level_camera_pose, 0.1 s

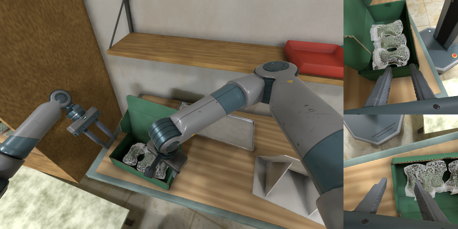R -14 570 259, 0 99 12, -79 -7 60, 63. L -278 585 385, 60 76 -25, -40 1 -92, 40. Base. Head 0 46. Camera 1537, 0 72 69, 100 0 0
R496642315500599512421493560063 L430646346560576475460501408040 B500500500 E500500

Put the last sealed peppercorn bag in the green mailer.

R509643314496600507435492575067 L430646346559576475460501408040
